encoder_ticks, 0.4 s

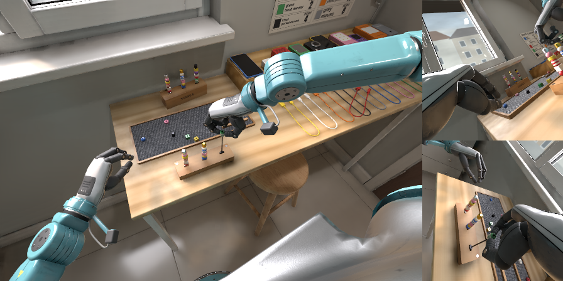R joints 103 72 -110 129 62 -41 28, 445 -228 99, 0 0 -100, 77 64 0, 2, tips 18 34 106, 19 58 108, 7 44 65. L joints 23 29 -43 102 -35 1 75, 519 21 55, 50 -64 -59, -54 30 -79, 2, tips 15 -38 124, 21 -55 125, 4 -56 125. Torso joints 227. Base. Camera 166 -36 522, 52 -29 -80, -49 -87 0
3218,2869,802,3515,2754,1580,2361,2,18,34,106,19,58,108,7,44,65,2305,2377,1557,3207,1654,2055,2897,2,15,-38,124,21,-55,125,4,-56,125,227,0,0,2048

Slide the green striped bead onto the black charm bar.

3211,2867,800,3512,2746,1584,2364,0,18,37,105,19,55,106,7,44,65,2305,2377,1557,3207,1654,2055,2897,2,15,-38,124,21,-56,125,4,-56,125,227,0,0,2048
